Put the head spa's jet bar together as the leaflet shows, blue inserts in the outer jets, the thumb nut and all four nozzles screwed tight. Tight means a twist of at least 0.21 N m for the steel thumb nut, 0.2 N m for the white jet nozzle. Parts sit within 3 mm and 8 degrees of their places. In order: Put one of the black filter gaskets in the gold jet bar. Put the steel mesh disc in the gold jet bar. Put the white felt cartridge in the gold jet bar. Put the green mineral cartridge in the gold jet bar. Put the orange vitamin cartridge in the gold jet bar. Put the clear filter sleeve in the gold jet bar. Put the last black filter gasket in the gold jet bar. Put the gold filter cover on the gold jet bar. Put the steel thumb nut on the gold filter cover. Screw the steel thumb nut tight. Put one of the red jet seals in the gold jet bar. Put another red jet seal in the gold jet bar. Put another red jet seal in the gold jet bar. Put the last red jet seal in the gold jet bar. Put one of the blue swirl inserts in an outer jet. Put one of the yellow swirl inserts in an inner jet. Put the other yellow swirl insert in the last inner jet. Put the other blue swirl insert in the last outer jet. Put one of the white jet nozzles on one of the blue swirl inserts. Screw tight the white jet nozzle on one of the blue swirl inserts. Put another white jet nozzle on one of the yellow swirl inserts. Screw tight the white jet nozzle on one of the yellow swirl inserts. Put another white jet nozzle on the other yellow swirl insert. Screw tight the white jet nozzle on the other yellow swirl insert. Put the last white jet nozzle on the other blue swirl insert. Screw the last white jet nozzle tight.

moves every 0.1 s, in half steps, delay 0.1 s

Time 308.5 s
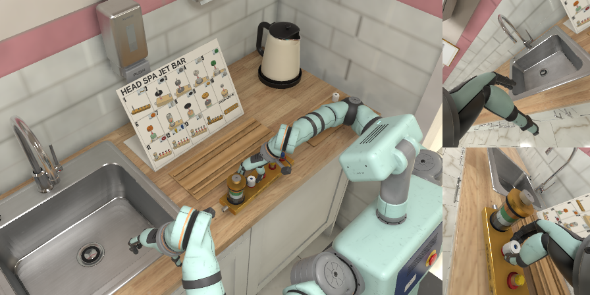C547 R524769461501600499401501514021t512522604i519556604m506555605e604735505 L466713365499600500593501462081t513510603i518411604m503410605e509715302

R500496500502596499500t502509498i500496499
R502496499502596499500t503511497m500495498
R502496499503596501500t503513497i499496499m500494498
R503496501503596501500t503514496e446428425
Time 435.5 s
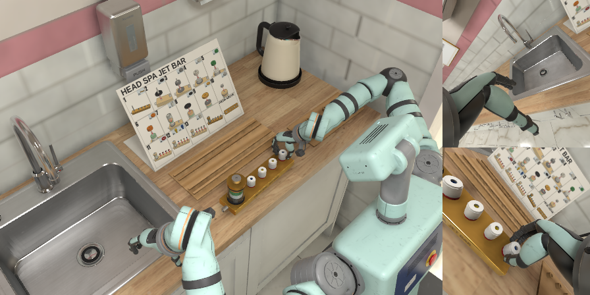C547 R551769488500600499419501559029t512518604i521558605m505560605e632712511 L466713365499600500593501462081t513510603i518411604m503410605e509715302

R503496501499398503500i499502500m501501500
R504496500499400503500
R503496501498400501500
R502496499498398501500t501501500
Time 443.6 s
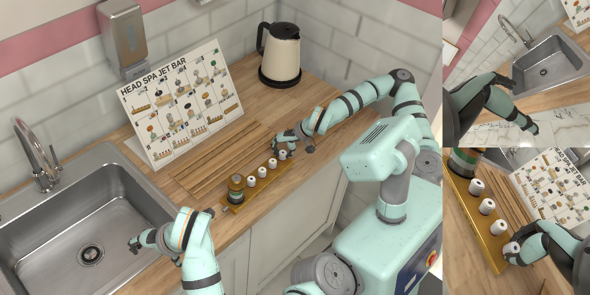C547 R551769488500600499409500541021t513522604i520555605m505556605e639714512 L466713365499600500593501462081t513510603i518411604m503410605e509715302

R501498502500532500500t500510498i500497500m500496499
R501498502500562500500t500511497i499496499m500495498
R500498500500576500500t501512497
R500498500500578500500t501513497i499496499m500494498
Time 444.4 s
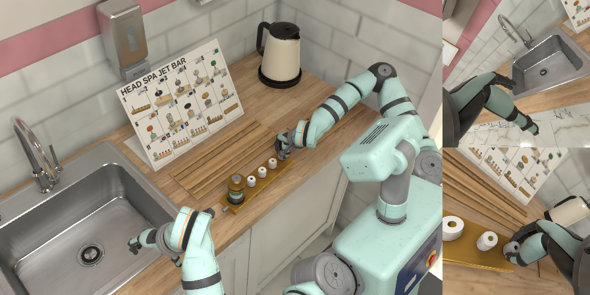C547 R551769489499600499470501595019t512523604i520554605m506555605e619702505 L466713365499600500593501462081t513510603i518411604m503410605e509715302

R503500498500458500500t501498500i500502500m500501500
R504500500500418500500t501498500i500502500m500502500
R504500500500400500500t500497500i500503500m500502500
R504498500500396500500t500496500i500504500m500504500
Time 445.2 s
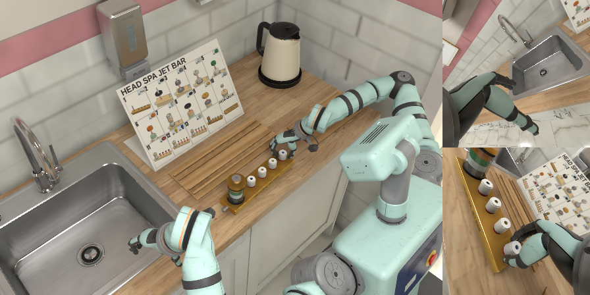C547 R551770488502600500401502510031t513517604i520560605m506561605e643719513 L466713365499600501593501462081t513510603i518411604m503410605e509715302

R504500503497396502500
R503498501497402502500t500503500i500497500m500498500
R500498500497438504500t500509500i500495500m500492500
R499498498498478501500t500507500i500495500m500490500
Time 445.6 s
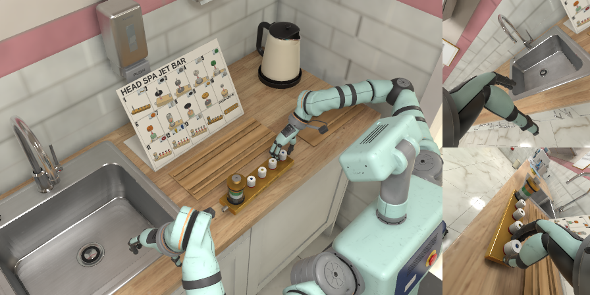C547 R552770489501600500416501446031t513517604i520561605m506561605e641725514 L466713365499600500593501462081t513510603i518411604m503410605e509715302

R503498498500496500500t500504500i500495500m500495500
R503496498t500499500i500495500m500501500
Rt500503499i500499499m500498499
Rt501510498i499497499m500495498
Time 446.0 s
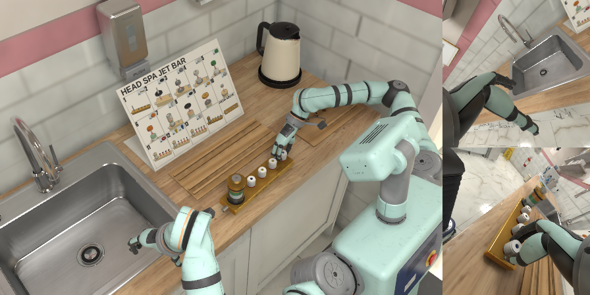C547 R551770489500600500422500438022t512521605i520555606m506556605e640727514 L466713365499600500593501462081t513510603i518411604m503410605e509715302

R503498501500506500500t502514496i499496498m499493497
R503496501500534500500t502517495i499493498m499492497e512480498
R503496498500560500500m499492497
R503496496499544503500i499492498
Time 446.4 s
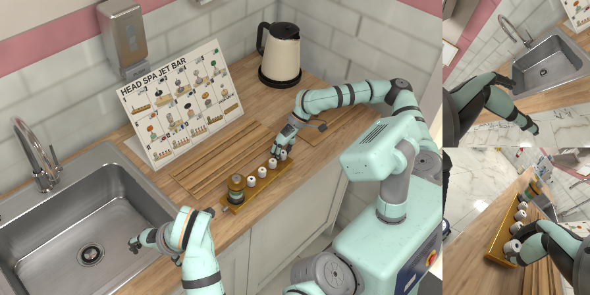C547 R551771489501600500412501453019t512524604i520555605m505554605e642725514 L466713365499600500593501462081t513510603i518411604m503410605e509715302

Rt504517495i499492498m500491497
R502496499500502500500t505519493i499491497m500490496
Rt506522493i498490497m500489496
Rt506523492
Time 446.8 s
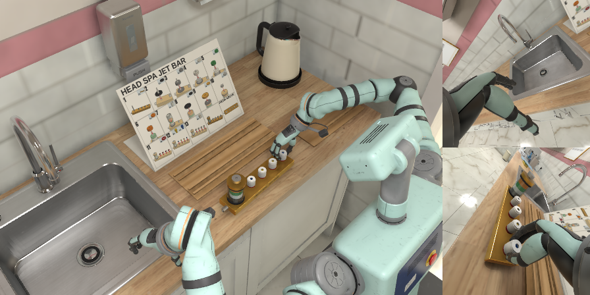C547 R551771489500600499407500464018t510524604i520554605m505554605e644722514 L466713365499600500593501462081t513510603i518411604m503410605e509715302

R502496499500506500500m499488496
R502496499500536500500m499488495
R501498497500560500500
R501496497500544500500t507520493i499491497m500490496
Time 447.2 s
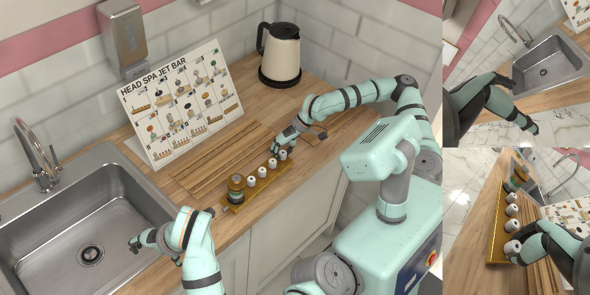C547 R551771489500600499402500482018t510524604i520554605m504554605e645721513 L466713365499600500593501462081t513510603i518411604m503410605e509715302

Rt508522492
Rt510523491i498491497m500489495
Rt510524491
R502496499500504500500
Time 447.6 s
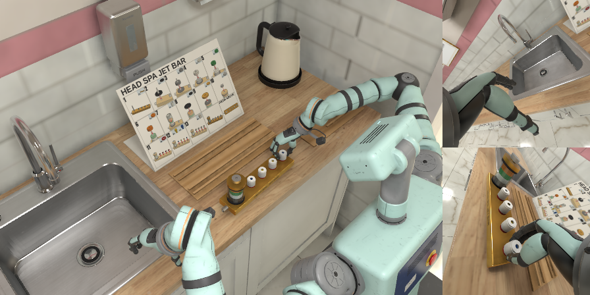C547 R551771489500600499400500495017t509524604i520553605m505554605e644718513 L466713366499600500593501462081t513510603i518411604m503410605e509715302

R501496497500518500500
R501496497500534500500
R501496497500540500500
R499496498500540500500t512524491m500488495
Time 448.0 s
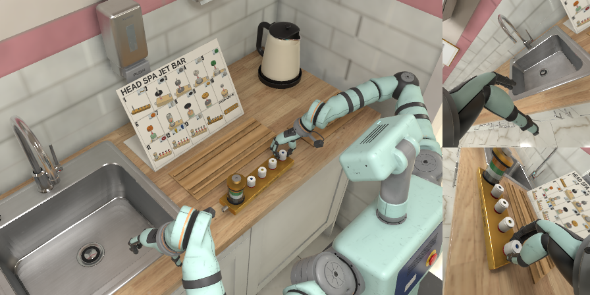C547 R551771489500600499401500512018t508524604i520554605m505554605e644717513 L466713365499600500593501462081t513510603i518411604m503410605e509715302

R499496498501526502500
hold
hold
Rt515524491
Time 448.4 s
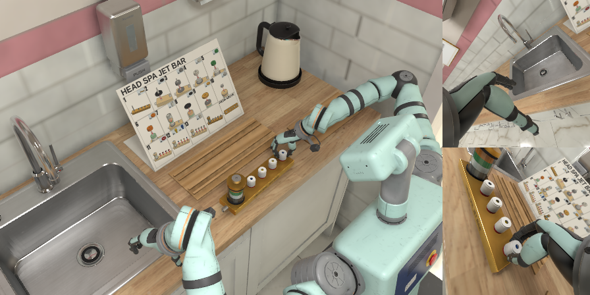C547 R551771489499600499403499526018t507524604i520553605m506554605e642716512 L466713365499600500593501462081t513510603i518411604m503410605e509715302

hold
R499496498499510498500
R499496498499520498500t516524491
R499496498500524500500
R499496498502522499500
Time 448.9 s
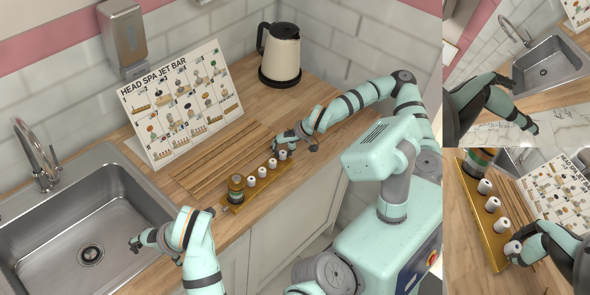C547 R551770489500600499405500532018t507523604i520553605m506554605e641715512 L466713365499600500593502462081t513510603i518411604m503410605e509715302

R499496498502514499500
hold
R500496500500504500500
hold
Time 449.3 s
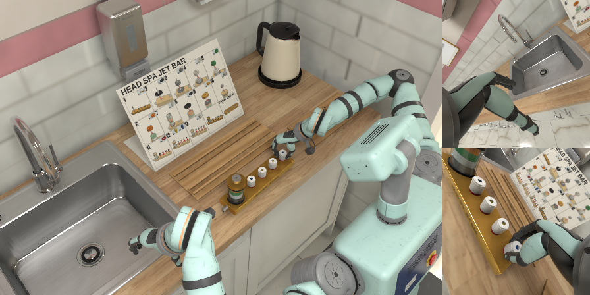C547 R551770488500600499409500541018t514523604i519552604m506554605e639714512 L466713365499600500593501462081t513510603i518411604m503410605e509715302

hold
Rt507519494i499495499m499490496
Rt503507499i500498500m499497499
Rt500499500i500501500m500501500
Rt500499500m500501500
Rt500499500i500502500m500502500
Rt500499500i500503500m500502500
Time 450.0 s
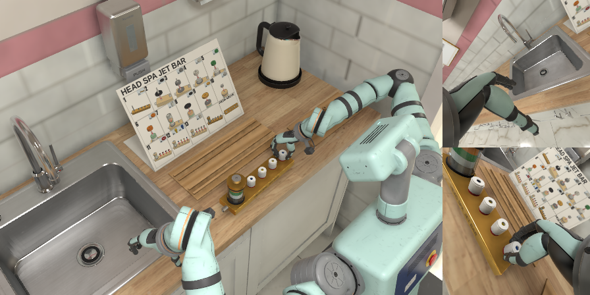C547 R551770488500600499409500542022t514520605i520553605m506555605e639714512 L466713365499600500593501462081t513510603i518411604m503410605e509715302

Rt500495499i500507500m500506500
Ri500507500m500506500
Rt499497500
hold
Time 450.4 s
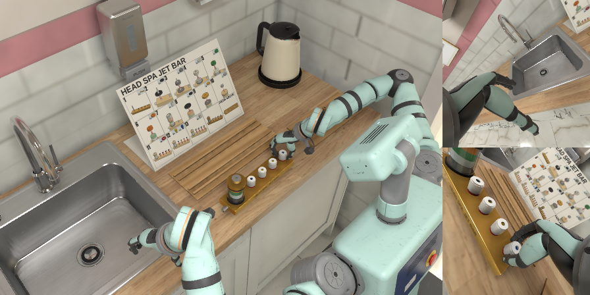C547 R551770489500600499409500542031t514517604i520559605m506560605e638714512 L466713365499600500593501462081t513510603i518411604m503410605e509715302

hold
Rt499501500
R503498498500492500500
R503498498500464500500t500501500
R504498500500434500500
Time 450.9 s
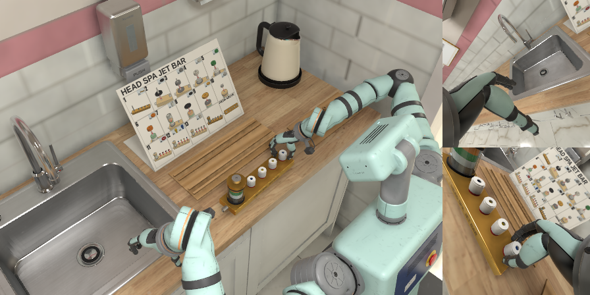C547 R551770488500600499408500540033t513516605i520561605m506562605e639714512 L466713365499600500593501462081t513510603i518411604m503410605e509715302

R505498502498418501500
R505498502498416501500i500501501
R503498501498416501500
R501498502498422501500t500503500i500498500m499497500
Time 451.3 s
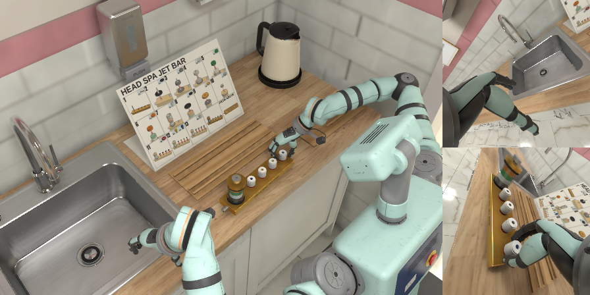C547 R551770488501600500401501484033t513516605i520562605m506562605e644719513 L466713365499600500593501462081t513510603i518411604m503410605e509715302

R502496499499450503500t500509500i500494500m499491500
Rt500505500m500494500
Rt500505500i500495500m500494500
Rt500499500i500494500m500496500
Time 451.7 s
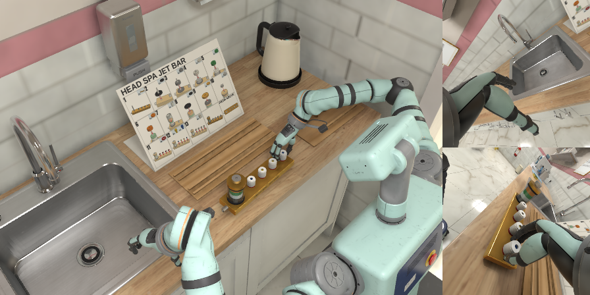C547 R551770489500600499414500449024t513521605i520558606m505556606e642724514 L466713365499600500593501462081t513510603i518411604m503410605e509715302

Rt500506498i500497499m500497498
Rt501515496i499494498m500493497
R503498501500506500500t502525492i499491497m500490495
R503498501500534500500t502522492i499492497
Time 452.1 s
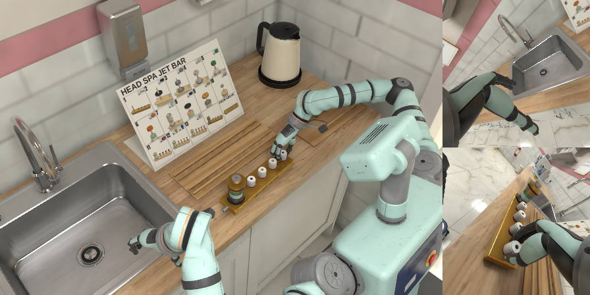C547 R551770489500600499414500449019t513522604i520554605m505554605e642724514 L466713365499600500593501462081t513510603i518411604m503410605e509715302

R500496500500560500500t501517495i499494498m499492497
R500496500500544500500
Rt505517495m499490496
Rt508520493i499494498m499489495
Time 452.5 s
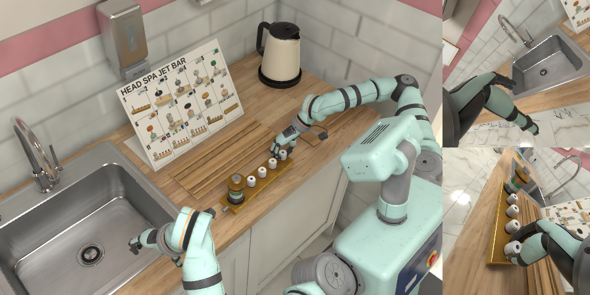C547 R551770488500600499403500476018t509523604i520553605m506556605e644720513 L466713365499600501593502462081t513510603i518411604m503410605e509715302

Rt509522492i499493498m499487495
R501496502500504500500t509523492
R500496500500514500500m499487495
R500498500500522500500i498492497e496486497
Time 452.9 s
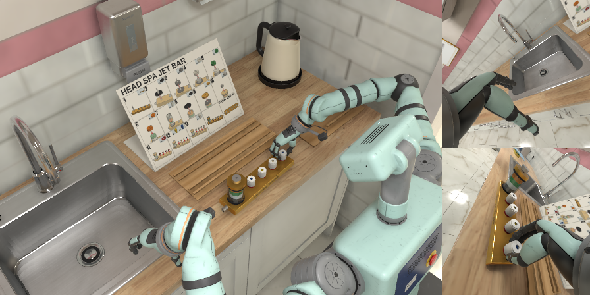C547 R551770488500600499402500478018t510523604i521553605m505555605e644720513 L466713365499600500593501462081t513510603i518411604m503410605e509715302

R502498499500526500500
R502496499501526502500t510524491
R503496501501516502500
R503496501500506500500t513523491
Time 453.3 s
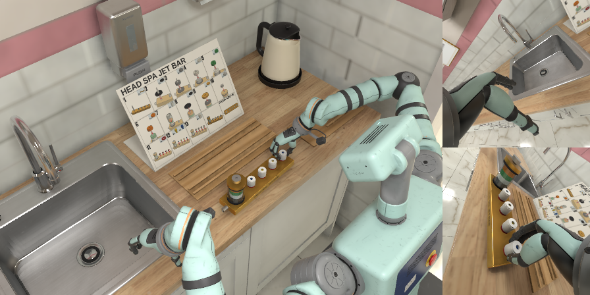C547 R551770488500600499400500495017t507524604i521552604m505555605e644717513 L466713365499600500593501462081t513510603i518411604m503410605e509715302

hold
hold
R501496502500516500500t514523491i497492497m499487494
R501496502500528500500
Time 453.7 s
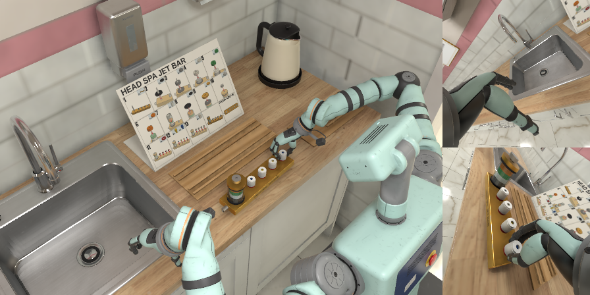C547 R551770488500600499400500502017t507524604i521552604m505555605e644716513 L466713365499600500593501462081t513510603i518411604m503410605e509715302

R500496500500520500500t515523491
hold
Rt515523491i497490497m501490496
hold
Rt511518494i498492497m500493497
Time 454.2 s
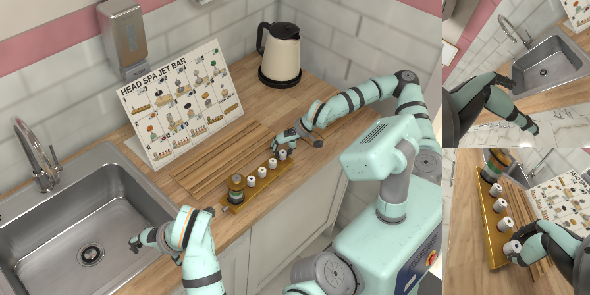C547 R551770489500600499401500510017t509524604i520554605m505553604e644716512 L466713366499600500593501462081t513510603i518411604m503410605e509715302

R502494495t504506499i500497499m499497499
Rt499500500i501500500m499500500
Rt500499500i501501500m499501500
R503496496t501499500i500502500m499502500
Rt502498500i500503500m500502500
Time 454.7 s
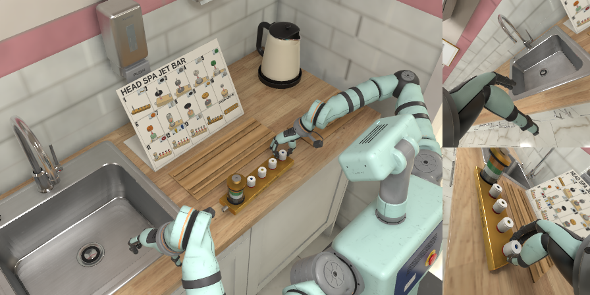C547 R551770489500600499401500510020t507522604i520555605m504554605e644716512 L466713365499600500593501462081t513510603i518411604m503410605e509715302

Rt502494500i500506500m500506500
Rt504492500i500507500m501508500
Rt504494500m501506500
Rt503498500
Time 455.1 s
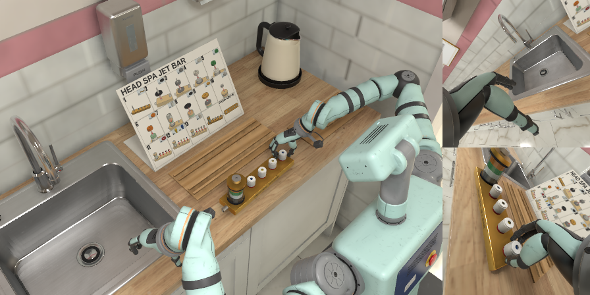C547 R551770489500600499401500510031t509517604i520560605m504560605e644716512 L466713365499600500593501462081t513510603i518411604m503410605e509715302

R503494498m501501500
R504480500
R503462501
R501450502
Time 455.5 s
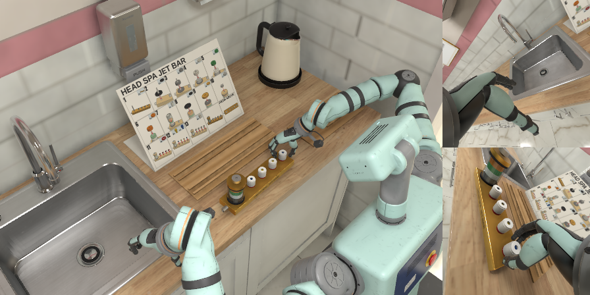C547 R551767489500600499401500511036t512515604i520563605m505563605e644714512 L466713365499600500593501462081t513510603i518411604m503410605e509715302

R498442505t501497500i500503500m500504500
R493434513500504500500
R491426521500506500500
R490422526500506500500t500493500i500507500m500507500
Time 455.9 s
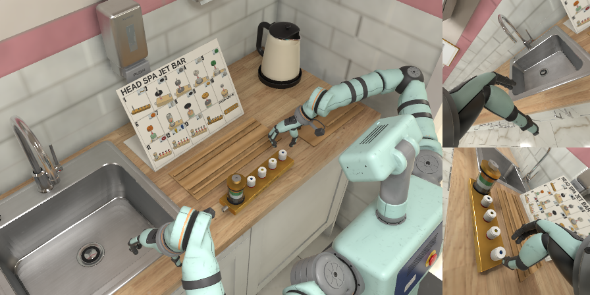C547 R550756490500600499401500512040t513513604i520565605m505566605e644709511 L466713365499600500593501462081t513510603i518411604m503410605e509715302

R488426527502506499500t500491500i500510500m500509500
R488438520502506499500
R490452515
R496472509501502502500
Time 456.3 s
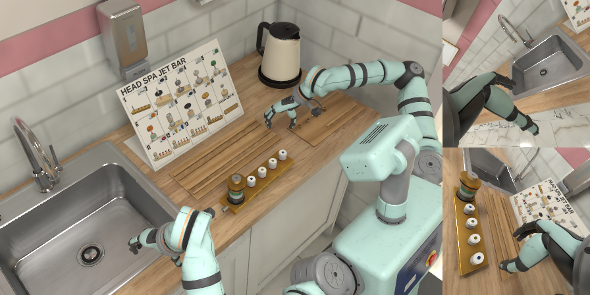C547 R547740496501600499401501517058t513505604i520575605m506575605e641703509 L466713365499600500593501462081t513510603i518411604m503410605e509715302

R500490504501502502500
hold
hold
hold
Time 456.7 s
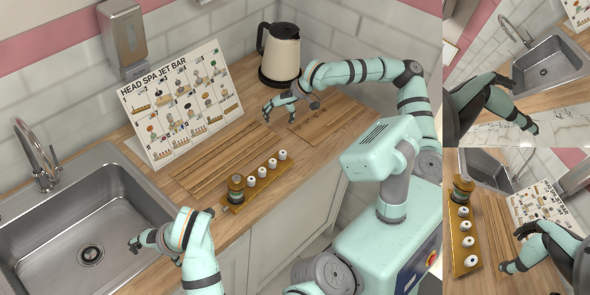C547 R546738497500600499402500517059t513504604i520575605m506576605e641703508 L466713365499600500593501462081t513510603i518411604m503410605e509715302

hold
hold
hold
hold
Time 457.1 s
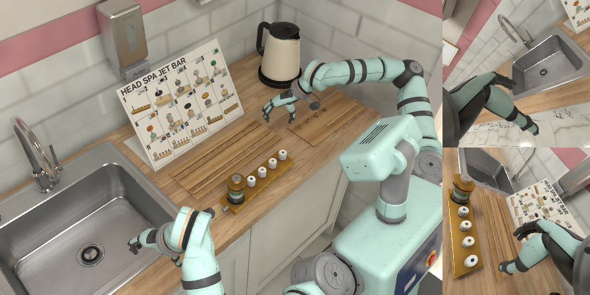C547 R546738497500600500402500517059t513504604i520576605m506576605e641703508 L466713365499600500593501462081t513510603i518411604m503410605e509715302

R503496498
hold
hold
hold
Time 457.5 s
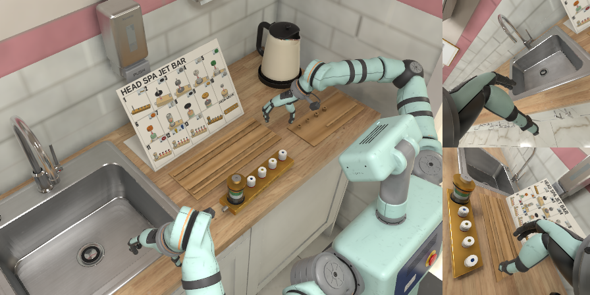C547 R546738497500600500402500517059t513504604i520576605m506576605e641703508 L466713365499600500593501462081t513510603i518411604m503410605e509715302

done
